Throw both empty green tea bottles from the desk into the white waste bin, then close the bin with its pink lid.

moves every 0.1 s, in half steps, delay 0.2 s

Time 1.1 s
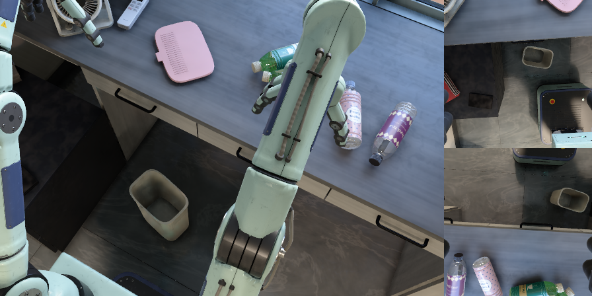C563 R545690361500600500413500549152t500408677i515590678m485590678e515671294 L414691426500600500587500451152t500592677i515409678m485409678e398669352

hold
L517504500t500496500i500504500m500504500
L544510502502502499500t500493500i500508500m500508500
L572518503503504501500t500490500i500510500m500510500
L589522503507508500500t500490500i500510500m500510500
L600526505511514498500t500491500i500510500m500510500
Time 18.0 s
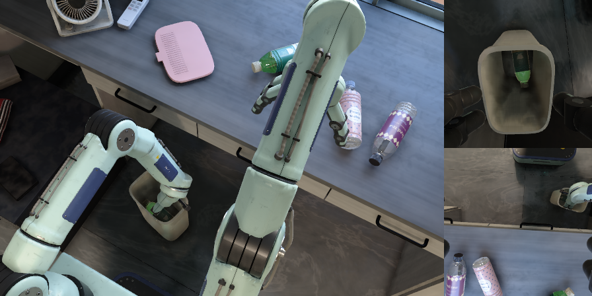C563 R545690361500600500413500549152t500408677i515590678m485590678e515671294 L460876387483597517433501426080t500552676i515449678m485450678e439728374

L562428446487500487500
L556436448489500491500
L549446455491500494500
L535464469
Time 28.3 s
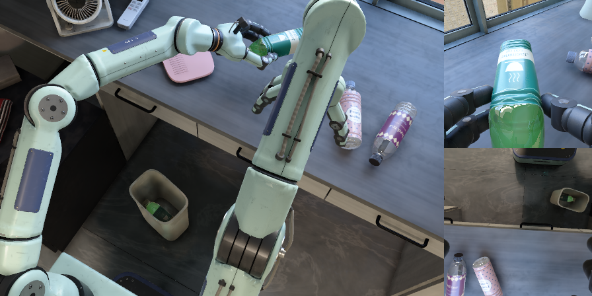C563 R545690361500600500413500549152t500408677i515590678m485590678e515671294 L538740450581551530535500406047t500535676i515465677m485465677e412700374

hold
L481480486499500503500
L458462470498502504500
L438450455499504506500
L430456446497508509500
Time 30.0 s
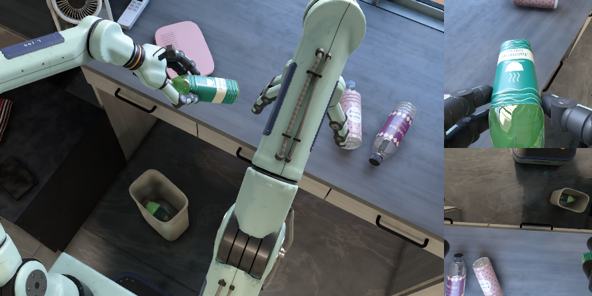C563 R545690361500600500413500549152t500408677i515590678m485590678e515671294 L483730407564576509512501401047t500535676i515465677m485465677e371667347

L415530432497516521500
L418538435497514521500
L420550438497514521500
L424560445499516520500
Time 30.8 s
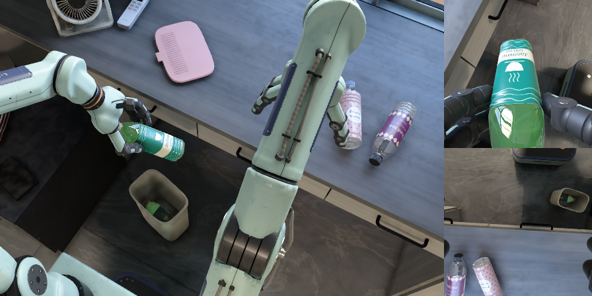C563 R545690361500600500413500549152t500408677i515590678m485590678e515671294 L450750382541591497492501400047t500535676i515465677m485465677e364656324

L481608501502514521500
L491610508503514519500
L497610514503512519500
L501610516505512518500
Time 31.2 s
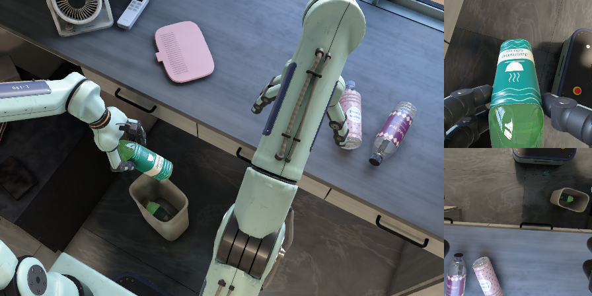C563 R545690361500600500413500549152t500408677i515590678m485590678e515671294 L444772381527596495481500402047t500535676i515465677m485465677e363661335

L504610517506514520500e544554584
L507610517506514520500
L508608519508512519500
L509608520509512518500
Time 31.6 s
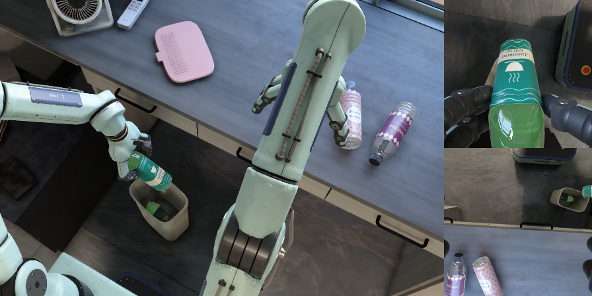C563 R545690361500600500413500549152t500408677i515590678m485590678e515671294 L444796384513599495472499404047t500535676i515465677m485465677e370672353

L509608520509512518500
L509610520509512518500e574566556
L509610518508512516500
L508610516507510514500
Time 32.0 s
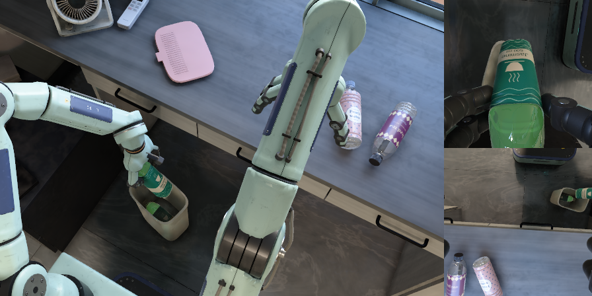C563 R545690361500600500413500549152t500408677i515590678m485590678e515671294 L446819388500600499463499407047t500535676i515465677m485465677e384685367

L508610516507508510500
L508610516506506508500
L506604513506506506500e555580528
L508596512505504504500e544576523
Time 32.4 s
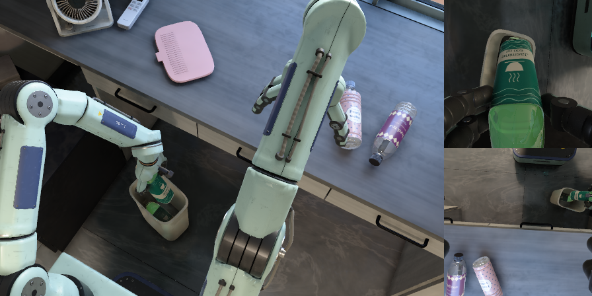C563 R545690361500600500413500549152t500408677i515590678m485590678e515671294 L447843392491600503456499410047t500535676i515465677m485465677e399700377

L504582509504502502500e534568518
L503566508
L502538506503500501500
hold
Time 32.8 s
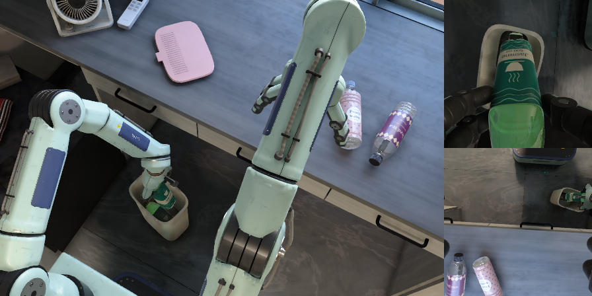C563 R545690361500600500413500549152t500408677i515590678m485590678e515671294 L448862394488599505454499411047t500535676i515465677m485465677e409717382

hold
hold
hold
L500522500
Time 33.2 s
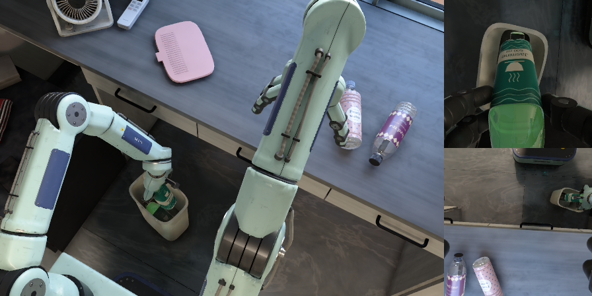C563 R545690361500600500413500549152t500408677i515590678m485590678e515671294 L448865394488599506454500411047t500535676i515465677m485465677e411720383

L499544503
L501564504
L502574506
L502582503
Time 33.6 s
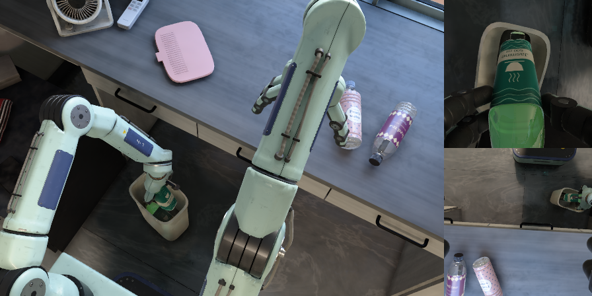C563 R545690361500600500413500549152t500408677i515590678m485590678e515671294 L448871395487599506454500411047t500535676i515465677m485465677e412724384

L502586503
L501580502e511574502
L500568500e507564500
L500554500e506552498
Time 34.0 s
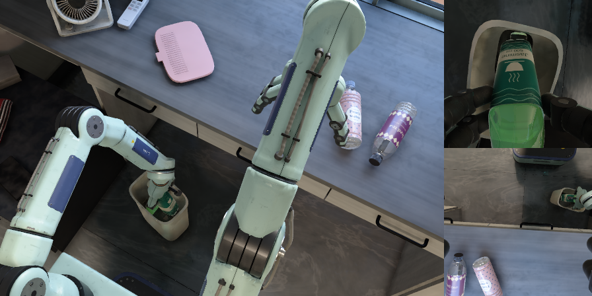C563 R545690361500600500413500549152t500408677i515590678m485590678e515671294 L449889395487599506454499411047t500535676i515465677m485465677e416739385

L500544500
L500526500
hold
hold
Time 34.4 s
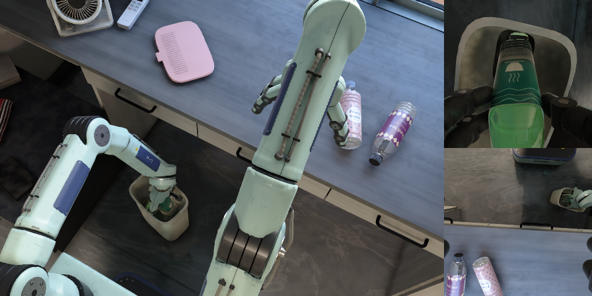C563 R545690361500600500413500549152t500408677i515590678m485590678e515671294 L449900395487599506454500411047t500535676i515465677m485465677e417751385

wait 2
Lt500488497i500510498m500510498
Lt500499500i500501500m500501500
Lt500501500i500499500m500499500
hold
Lt500500499i500499500m500499500
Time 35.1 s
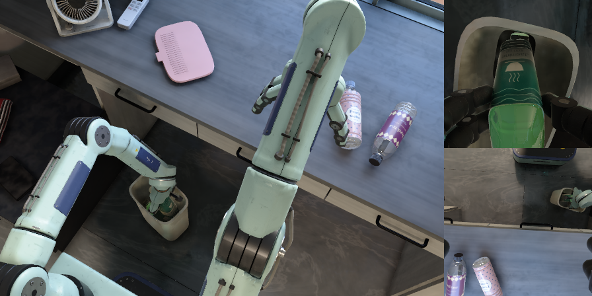C563 R545690361500600500413500549152t500408677i515590678m485590678e515671294 L449900395488599506454500411049t500536676i515464678m485464678e418752385

Li500499500m500499500
Lt500505500i500495500m500495500
Lt500510501i500490500m500490500
Lt500514501i500489500m500489500
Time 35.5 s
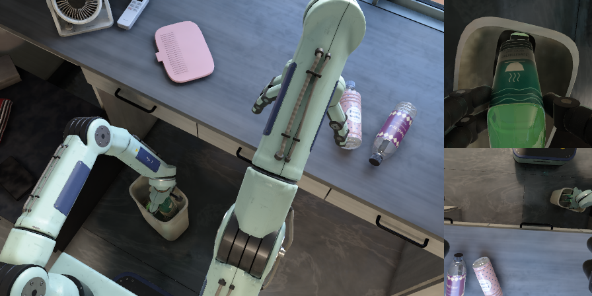C563 R545690361500600500413500549152t500408677i515590678m485590678e515671294 L449900395488599506454500411052t500537675i515462678m485463678e418752385

Li500491500m500490500
hold
Lm500497500
hold
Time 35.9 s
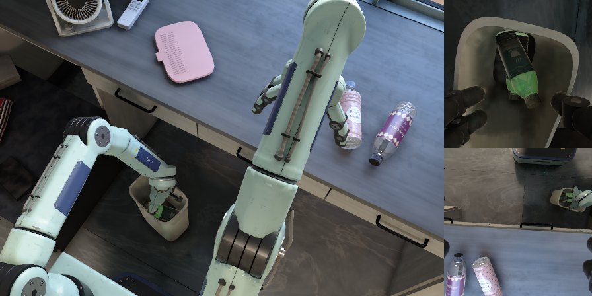C563 R545690361500600500413500549152t500408677i515590678m485590678e515671294 L449900395488599506454500411077t500551676i515451678m485451678e418752385

hold
L500486500
L500464500
L503436501499506498500t500503500i500496500m500497500
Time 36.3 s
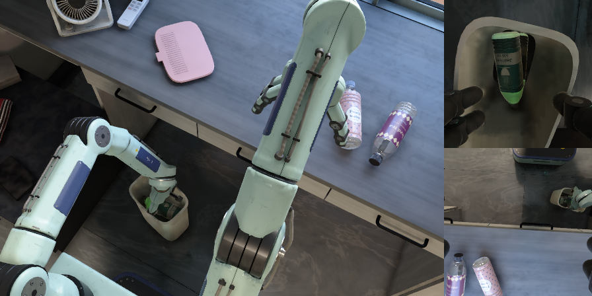C563 R545690361500600500413500549152t500408677i515590678m485590678e515671294 L449900395488599506454500411079t500552676i515450678m485450678e418752385

L500414500498512497500t500507500i500493500m500493500
L500404500497520495500t500510500i500490500m500490500
L500402500494530492500t500511500i500489500m500489500
L498404501492536491500t500511500i500488500m500489500e441422499
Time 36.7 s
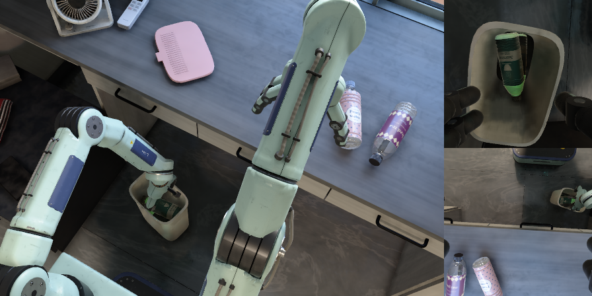C563 R545690361500600500413500549152t500408677i515590678m485590678e515671294 L449885395490599507449501414088t500556676i515446678m485446678e415740385

L497406502490536492500t500511500i500488500m500488500e435430496
L498406501490536492500t500513500i500488500m500488500e435434493
L499404503490538492500t500510500i500488500m500488500
L499404503488538493500t500512500i500489500m500489500
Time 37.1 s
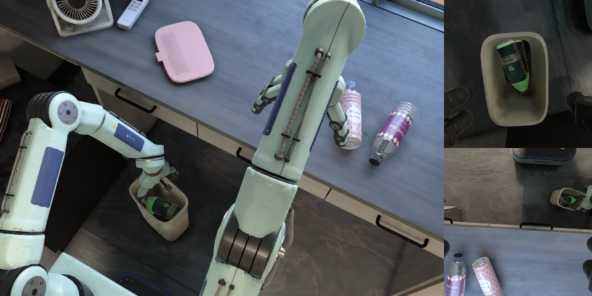C563 R545690361500600500413500549152t500408677i515590678m485590678e515671294 L449865396497600503429500429115t500569677i515432678m485432678e405723385

L498406501488536493500t500511500i500489500m500489500
L500406500487536494500t500512500i500489500m500489500
L499404503487534494500t500508500i500491500m500491500
L501408502489528495500i500494500m500494500e456464481
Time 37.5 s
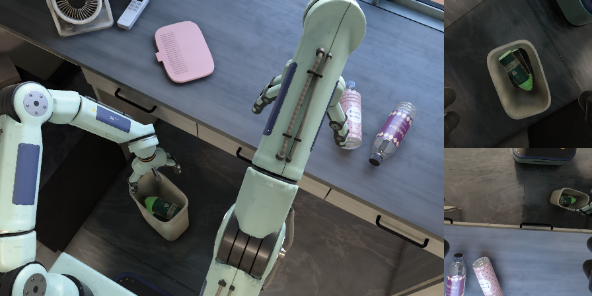C563 R545690361500600500413500549152t500408677i515590678m485590678e515670293 L449845396502600497413500451145t500584677i515417678m485417678e392709382

L501418502493518497500t500503500e468466481
L501442502
L501472502
L500494500498500501500
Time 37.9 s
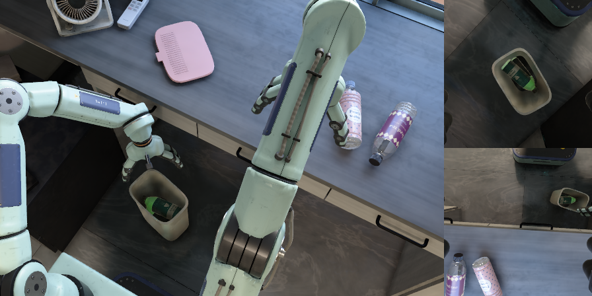C563 R545690361500600500413500549152t500408677i515590678m485590678e515671294 L449827396504599491406501467152t500592677i515409678m485409678e384701377

hold
hold
L497476492
L493450486
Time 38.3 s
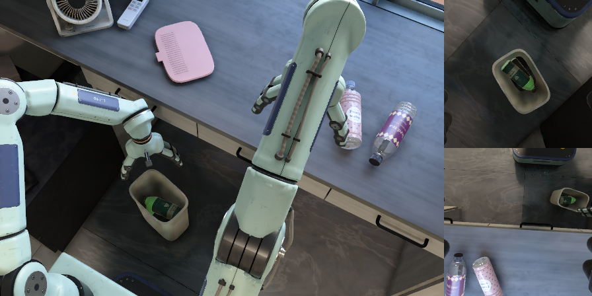C563 R545690361500600500413500549152t500408677i515590678m485590678e515671294 L449825396503599490405500467152t500592677i515409678m485409678e383699376

L491424482503500501500
L488414479504500502500
L490402478507500503500
L488394479509500503500e479430440
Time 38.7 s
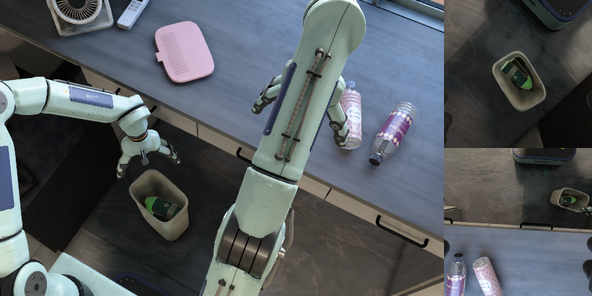C563 R545690361500600500413500549152t500408677i515590678m485590678e515671294 L447813393503600492406500467152t500592677i515409678m485409678e381692372

L491392482509500503500
L492394488511500505500
L501392497513500506500
L508390504513500506500
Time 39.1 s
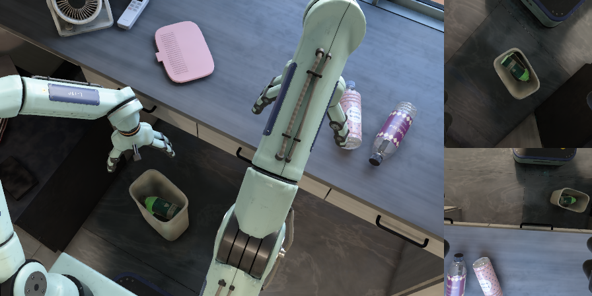C563 R545690361500600500413500549152t500408677i515590678m485590678e515671294 L445791389502600499406501467152t500592677i515409678m485409678e376676359

L514394517512500504500
L520400530512500504500
L527408544513500506500
L534416554513500506500
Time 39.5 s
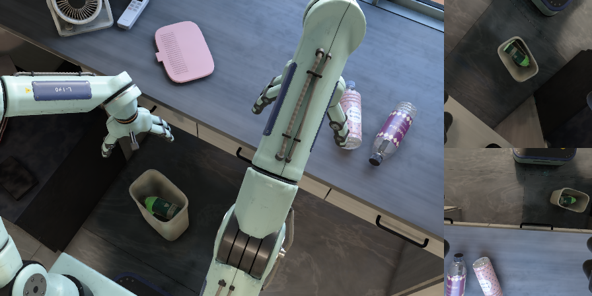C563 R545690361500600500413500549152t500408677i515590678m485590678e515671294 L447769391499600509406502467152t500592677i515409678m485409678e375666346

L539430565513500506500e534512525
L546440575513500506500
L549452583512500504500
L549460587515500504500
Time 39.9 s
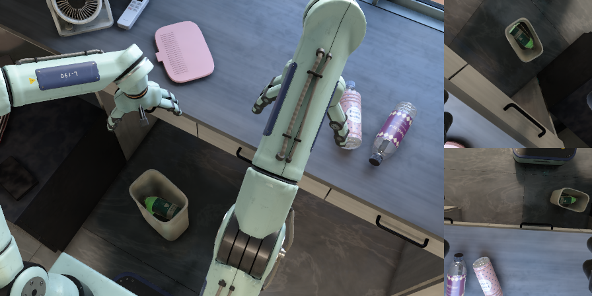C563 R545690361500600500413500549152t500408677i515590678m485590678e515670294 L454752403496598518405502468152t500592677i515409678m485409678e381665346

L551468591515500504500
L552474592515500504500
L551484594515500504500
L551492594517500503500
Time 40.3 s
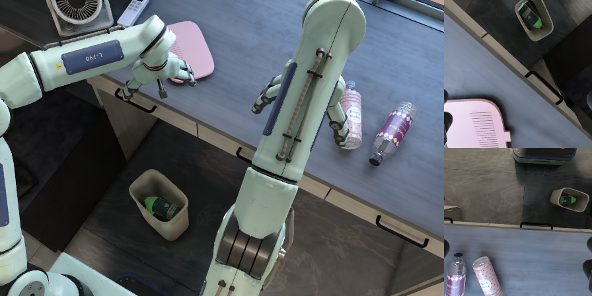C563 R545690361500600500413500549152t500408677i515590678m485590678e515670293 L465743422493596526405502468152t500592677i515409678m485409678e393670354

L550502592514500503500
L547512591511500502500e579566536
L542528585e575574536
L534544576506500501500
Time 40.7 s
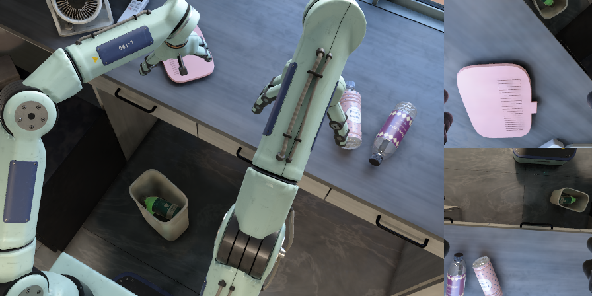C563 R545690361500600500413500549152t500408677i515590678m485590678e515670293 L475742441491593534405502468152t500592677i515409678m485409678e410680361

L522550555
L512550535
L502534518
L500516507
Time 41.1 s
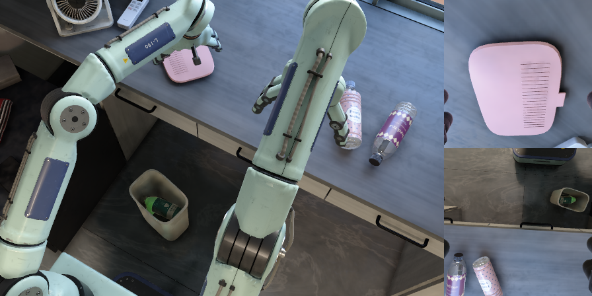C563 R545690361500600500413500549152t500408677i515590678m485590678e515670294 L482750454490593536405502467152t500592677i515409678m485409678e424694367

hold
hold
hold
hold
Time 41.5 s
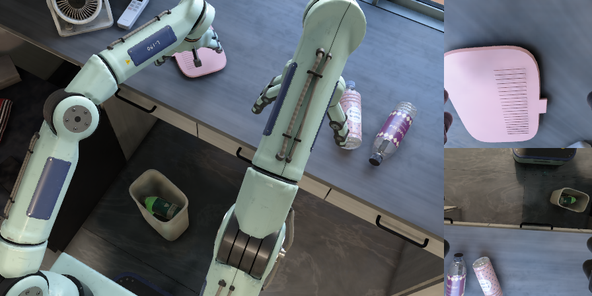C563 R545690361500600500413500549152t500408677i515590678m485590678e515670294 L482753456490592537405503468152t500592677i515409678m485409678e425697368

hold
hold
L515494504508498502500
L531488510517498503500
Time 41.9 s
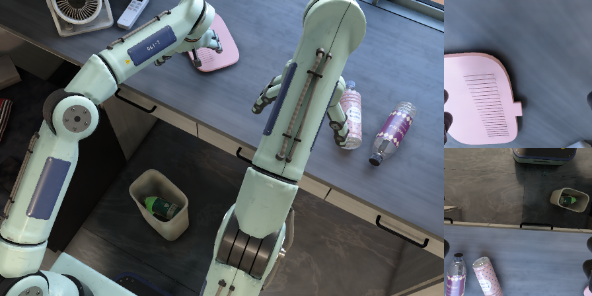C563 R545690361500600500413500549152t500408677i515590678m485590678e515670294 L482753456490592537405503468152t500592677i515409678m485409678e425697368

L551488514523498506500
L559492520527496508500
L562500524528496510500
L561508522528496510500
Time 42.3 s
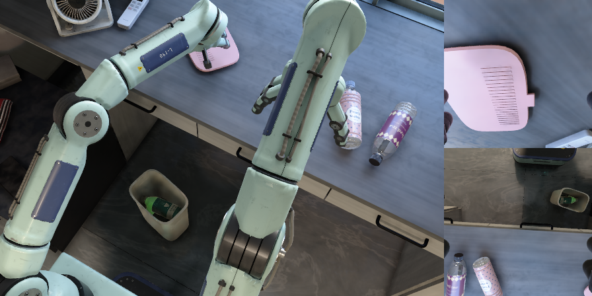C563 R545690361500600500413500549152t500408677i515590678m485590678e515670294 L489751458487587548406504466152t500592677i515409678m485409678e430698366

L550512517526496507500
L538514513521498505500
L520508508512498504500
L508504502
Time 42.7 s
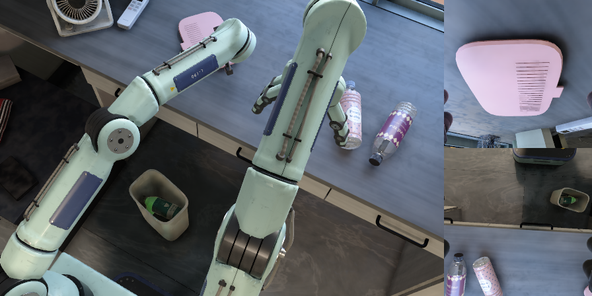C563 R545690361500600500413500549152t500408677i515590678m485590678e515670294 L500753463481576562407505464152t500592677i515409678m485409678e445707362

hold
hold
hold
L502518499
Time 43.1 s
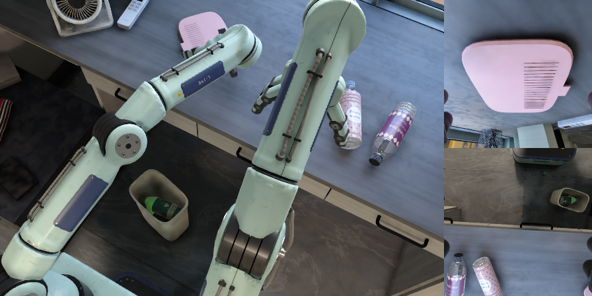C563 R545690361500600500413500549152t500408677i515590678m485590678e515670294 L502753463479574564407506464152t500592677i515409678m485409678e449710361

L504534499
L502544503500502500500
L500544507
L496536508
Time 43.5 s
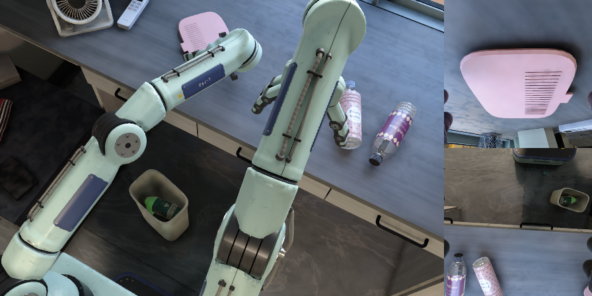C563 R545690361500600500413500549152t500408677i515590678m485590678e515670294 L502758463479574565407505464152t500592677i515409678m485409678e448710361

L499526506
L499512503
L498504501
L498500501
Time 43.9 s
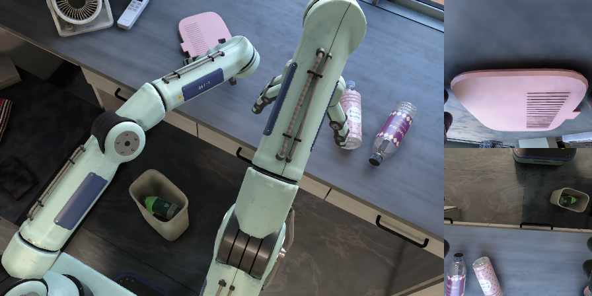C563 R545690361500600500413500549152t500408677i515590678m485590678e515670294 L502765465480573565407505464152t500592677i515409678m485409678e447712363

Lt500498500i500502500m500502500
Lt500495500i500505500m500505500
Lt500495500i500505500
Lt500495500i500505500m500504500
Lt500495502i500504501m500503501
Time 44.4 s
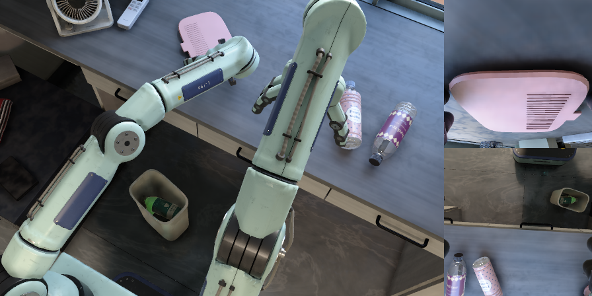C563 R545690361500600500413500549152t500408677i515590678m485590678e515670294 L502765465480574565407505465152t500591677i515412678m485412678e447712363

Lt500484504i500512503m500512503
Lt500474506i500520505m500520505
Lt500478504i500517504m500516503
Lt500487503i500513503m500505501
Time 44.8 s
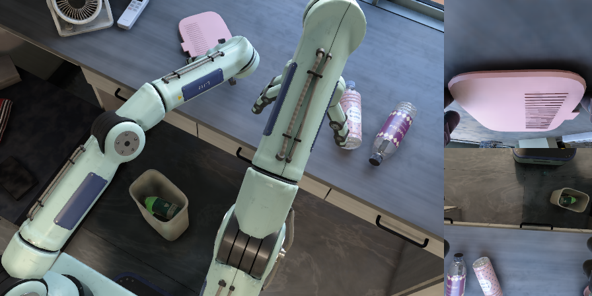C563 R545690361500600500413500549152t500408677i515590678m485590678e515670294 L502765465480573565407505465141t500582678i515418679m485421680e447712363

Lt500495501i500508502m500494499
Lt500499500i500507502m500491498
Lt500501499i500505501m500491497
L497502495496500498500t500502499i500503501m500492498
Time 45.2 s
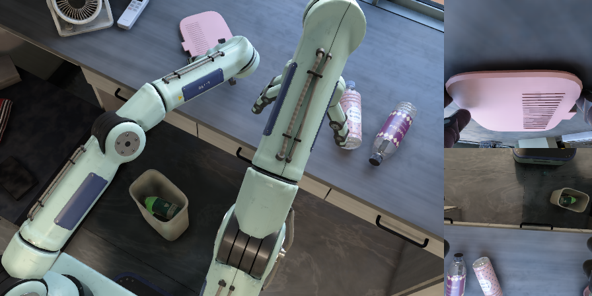C563 R545690361500600500413500549152t500408677i515590678m485590678e515670294 L502765465479573565407505464135t500580679i515416679m485428682e447712363

L489502483489500495500t500502499i500502500m500494498
L480500470481500493500i500504500m500498499e458470513
L473500460473502492500t500499499e449468517
L470500452469502490500m500500499
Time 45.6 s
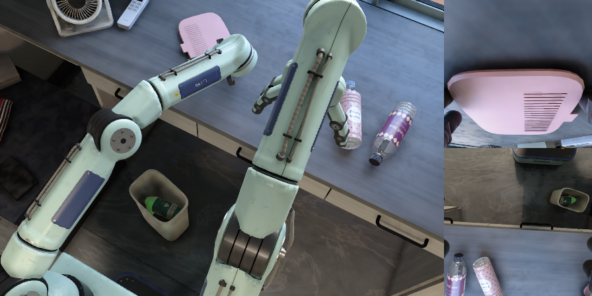C563 R545690361500600500413500549152t500408677i515590678m485590678e515670294 L500765462481577561407505464142t500583677i515417679m485419679e445710364

L466498446463500488500t500499500
L464498442461500488500i500502500
L465500444461500488500m500499500
L464500442462500490500
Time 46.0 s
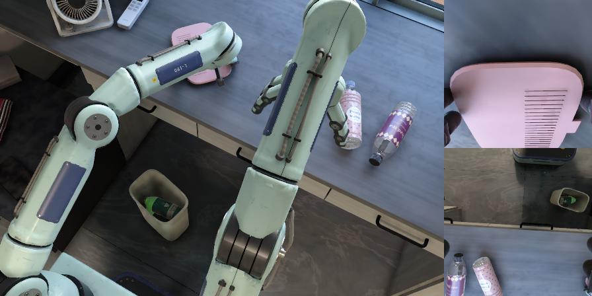C563 R545690361500600500413500549152t500408677i515590678m485590678e515670294 L494765451487590542407503464142t500583677i515418678m485420678e434703367

L464502442462500490500
L464506447462500490500i500501501
L466506453464500490500t500499500
L472506458471500493500
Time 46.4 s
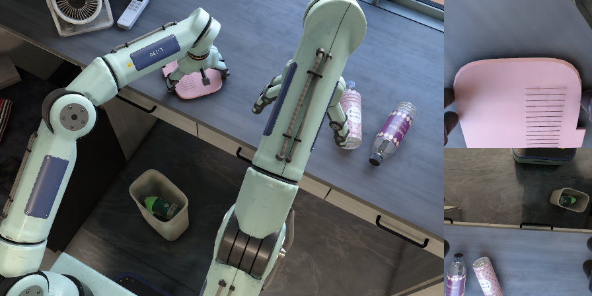C563 R545690361500600500413500549152t500408677i515590678m485590678e515670294 L487765439495598517407502464144t500584677i515418678m485416678e423698369

L478502464483500497500
L485500474492500498500
hold
hold
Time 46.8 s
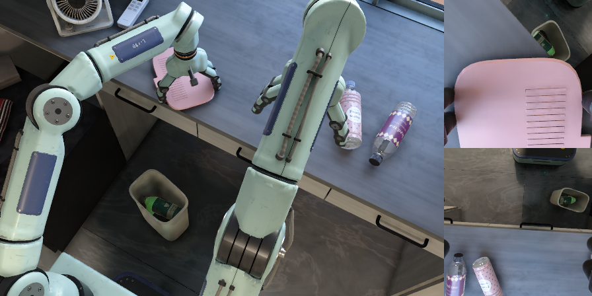C563 R545690361500600500413500549152t500408677i515590678m485590678e515670294 L482765430500600501407500465144t500584676i515419678m485416678e415696371

hold
Lt500493502i500505501m500508502
L499500498t500486503i500511502m500514503
Lt500485503i500511502m500514503
Lt500484503m500515503
